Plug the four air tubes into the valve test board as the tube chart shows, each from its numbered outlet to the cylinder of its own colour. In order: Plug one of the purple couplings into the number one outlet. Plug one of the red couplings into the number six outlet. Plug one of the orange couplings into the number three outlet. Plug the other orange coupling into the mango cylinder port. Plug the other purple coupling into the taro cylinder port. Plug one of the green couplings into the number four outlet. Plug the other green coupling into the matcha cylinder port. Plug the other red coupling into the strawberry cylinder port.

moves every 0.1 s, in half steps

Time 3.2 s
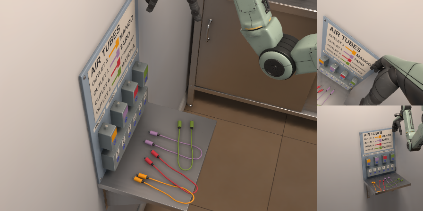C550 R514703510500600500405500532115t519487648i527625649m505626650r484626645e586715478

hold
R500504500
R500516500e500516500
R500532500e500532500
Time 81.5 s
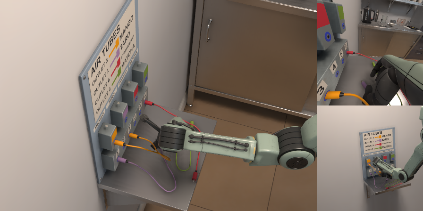C550 R507812478461591518563512577016t522531629i523581630m508553590r486549579e599763437

R501510497
hold
hold
hold
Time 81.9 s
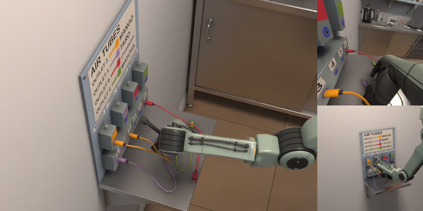C550 R508814478461591518563512577016t522531629i523581630m508553590r486549579e599763437

R494506505499502498500
R488514512
R485520514498504501500
R486522512498504501500
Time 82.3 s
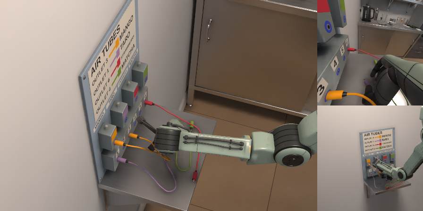C550 R505817480462591518565512575016t522531629i523581630m508553590r486549579e596761438

R493522508
R497520504
R501518502
R503514501
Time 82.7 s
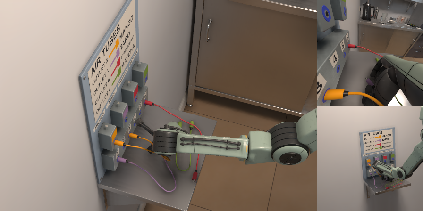C550 R505822481463591518565512575016t522531629i523581630m508553590r486549579e594759438

R504508503
R503504501
hold
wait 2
R500502500t500502500i500497500
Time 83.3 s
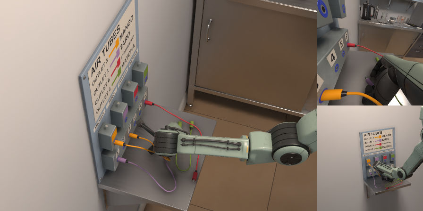C550 R505822481462591518565512575016t522531629i523581630m508553590r486549579e595760438

R500504500t500504500i500495500
R500504500
R500506500t500504500i500496501
Ri500496501
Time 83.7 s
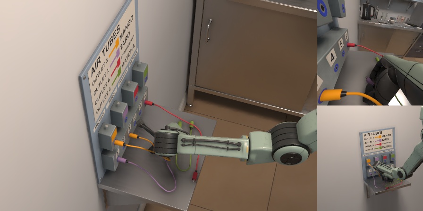C550 R505823481462591518565512575009t522536629i524575630m508553590r486549579e594760438

Ri500496501
Rt500502500i500496501
Rt500503500i500495500
Rt500504500i500495500
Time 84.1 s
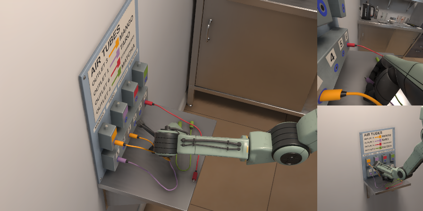C550 R505823481462591518565512575004t522538629i524569630m508553590r486549579e594760438

Rt500499500i500500499
Rt501504498i501497499m500500498r500500499
Rt501507496i501493497m500499496r500500496
Rt501510496i501491497
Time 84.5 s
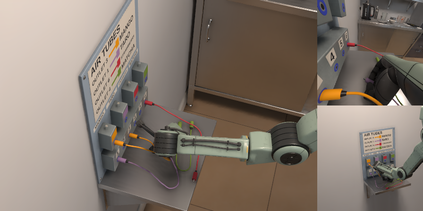C550 R505823481462591518565512575001t522540628i525567630m508552587r486549577e594760438

Rm500500496r500500496
Rm500500496r500500497
Rt501508497i501492496m500500496r500500497
Rm500500496r500501497
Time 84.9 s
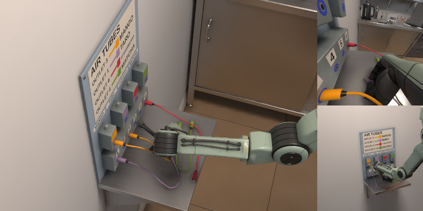C550 R505823481462591518565512575000t522541628i525567630m508552582r486549573e594760438

R500502500t501511495i502489494m500500496r500501497
R498494501t503519491i504483490r500501497
R499480503t503522488i504479486m500501497r500501497
R498462505500498500500t503519491i504482489m500501497r500501497
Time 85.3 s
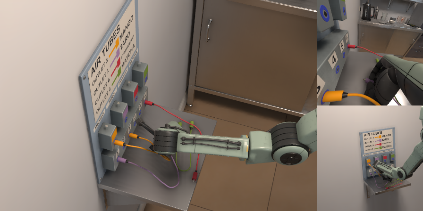C550 R505820481462591518565512575000t522541628i525567631m508553578r486550569e595760438

R497448508497492499500t502514493i503485491m500500497r500501497
R497430508496486497500t502510496i502489494m500501497r500501498
R497416508496482497500t502512495i502488493r500501499
R494412501496478497500t502514493i502486491m500501500
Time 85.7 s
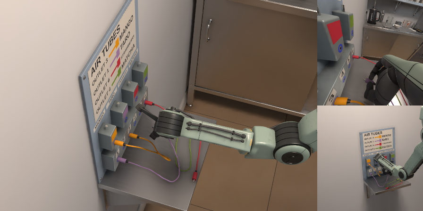C550 R504804482462592511556514582000t522541628i525567631m508554575r486552567e596761440

R493414490496478497500t502517492i503484490
R489418478496480497500t503519490i504482488
R481424467495480498500t503521488i504480486
R466434459494480496500t504523487i505478484
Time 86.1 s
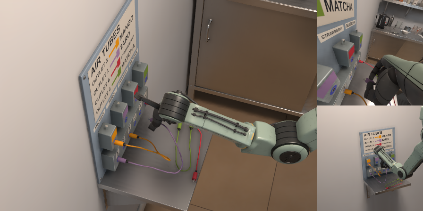C550 R501786476463593501543516589000t522542628i525567631m508554575r486552567e594759439

R453446459496480496500
R447468470496482497500t503520489i504479486
R447484484497486499500t502516491i503483489m500501499
R459494494497490499500t502512494i503487492m500501498r500501499
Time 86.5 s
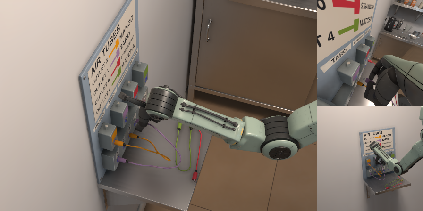C550 R490780470465594495532517593000t522542628i526567631m508555575r486552567e585752438

R471496496497494499500t502514493i502486491m500500499r500501500
R484498499498496501500t502516492i500483489
Rt503516491i494486490
R498500501t504512494i495489493
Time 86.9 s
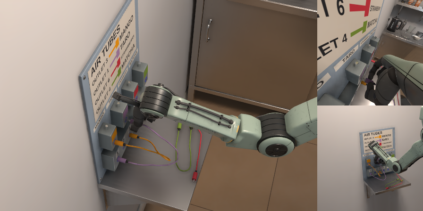C550 R487780470466594493529518594000t520542629i528566631m508554574r486553567e583750438

Rt504511494i499489493
Rm500500501r500499500
hold
hold
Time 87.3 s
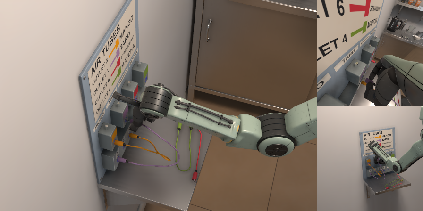C550 R486780470465594493529518594000t522541628i524567631m508554575r486552567e583750438

hold
hold
hold
hold
hold
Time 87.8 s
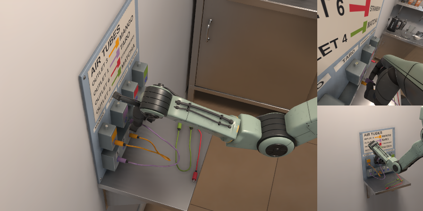C550 R486780470465593493529518594000t522541628i524567631m508554575r486552567e583750438

R503498501498498496500
R503498501497494490500
hold
hold
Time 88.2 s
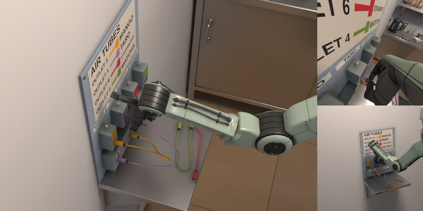C550 R487780470469595491528518594000t522541628i524567631m508554575r486552567e581748439

hold
hold
R498498501499502498500
R496498500
R494500501
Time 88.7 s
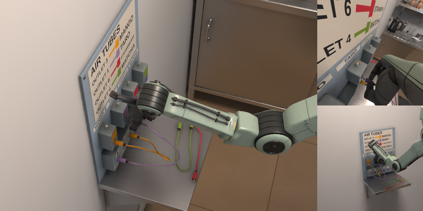C550 R487779470470595491529518594000t522541628i524567631m508554575r486552567e580748439

R494500501
R495498503
R495498503
R495500503
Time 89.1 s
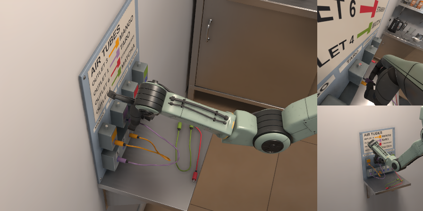C550 R485779470470595491529518594000t522541628i524567631m508554575r486552567e579746439

R495500503t503510496r500500501
R493500504t503512495i503488492
R493498504t503514494i503486491
Rt503516492i503484489
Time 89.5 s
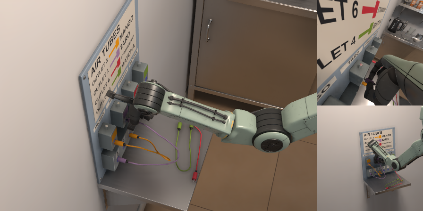C550 R485779471470595491529518594000t522542628i527567631m508554575r486552567e579746439

Rt504518491i502481487
Rt505521489i503479485
Rt505523487i504478483
hold
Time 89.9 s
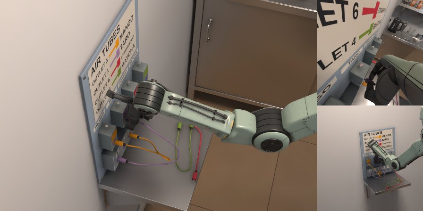C550 R485779471470595491529518594000t521542629i525567631m508554575r486552568e579746439

Ri505478484
hold
hold
R494502501
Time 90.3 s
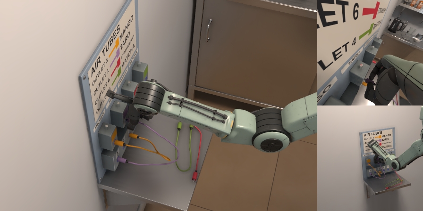C550 R484779471470595491529518594000t521542629i524567631m508554575r486552568e579746439

R494504501
R492504502
R490504503
R488502504
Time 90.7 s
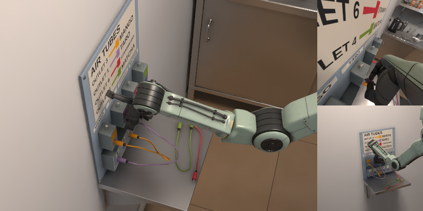C550 R484779471470595491529518594000t521542628i524567631m508554575r486552568e578745439

R487502504
R485500505
R482500504
R482500504
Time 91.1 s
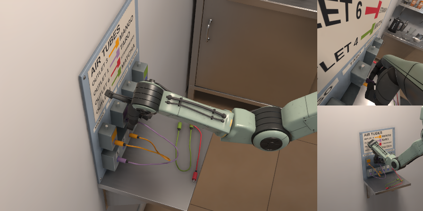C550 R484780471470595491529518594000t520542628i524567631m508554575r486552568e578745440

R480500505
R479500506
R480500505
hold
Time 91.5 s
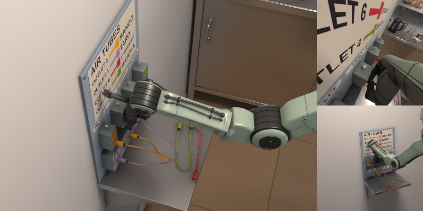C550 R483780471470595491529518594000t520542628i525567631m508554575r486552568e577743440

hold
R488500504500500500500
R492500502
hold
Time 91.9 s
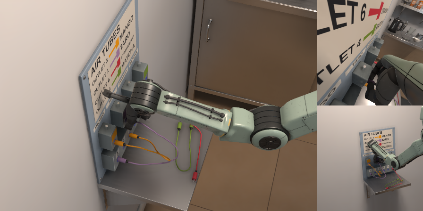C550 R483780471470595491529518594000t520542628i525567631m508554575r486552568e577744440

hold
R495500503t504517491i504483489
R498500501t501506498i501494497
Rt500499500i500501500
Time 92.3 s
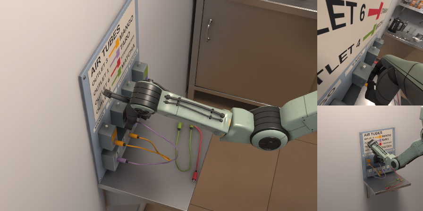C550 R483779471470595491529518594000t520542628i524567631m508554575r486552568e577744440

R500502500
Rt500499500i500501500
R504500500t500499500i500501500
R517490503t500497500i499503500
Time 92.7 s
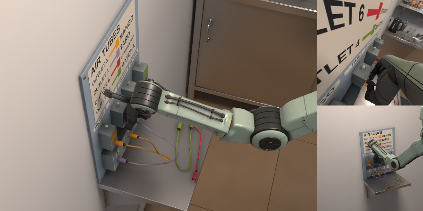C550 R483779471470595491529518594002t520540628i524568631m508554575r486552568e577744440

R536482509t501493501i499509499m500499504r500499503
R561486523t502489500i499511499m500498508r500499506
R580500536500502500500t502493500m500499510r500499506
R577518547503514501500t502499500m500499509r500499507
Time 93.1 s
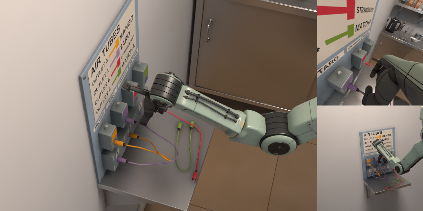C550 R497777477469595492531518593017t521530629i523580630m508552584r486551574e586752442

R566536552506530504500t501503500r500499505
R555554548509542505500m500500504r500498505
R547564541512548505500
R544570530512552505500t500501500i500499500
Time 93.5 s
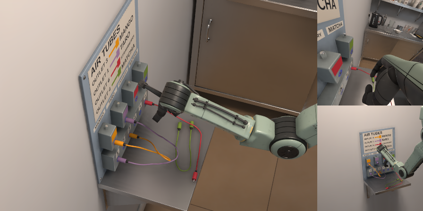C550 R508788487465594506554514583014t522533629i523580631m508552589r486548579e594759443

R544574516512552505500
R539578503512552505500
R534578492512550505500
R526568489509544505500
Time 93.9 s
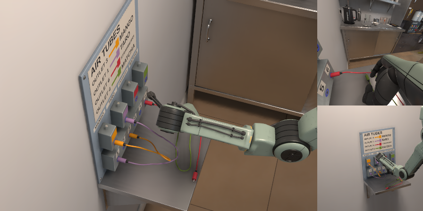C550 R517806489469590530584511553013t522533629i523579630m508552589r486548579e596761441

R517556494507536505500
R510542497506526504500
R504528498503518501500
R502514499501510502500
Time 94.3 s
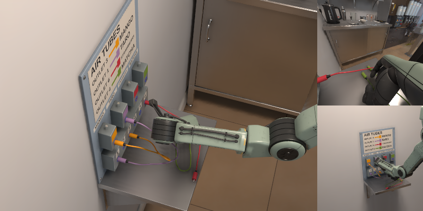C550 R519815489473588539592512537013t522533629i523579630m508552589r486548579e593758441

R500506500
R500502500
hold
hold
R500510504500502500500
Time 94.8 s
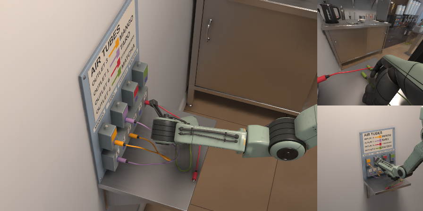C550 R519815489473588539592512537013t522533629i523579630m508552589r486548579e593758441

R502520508
R501524511500502500500
R502522513500502500500
R502516517
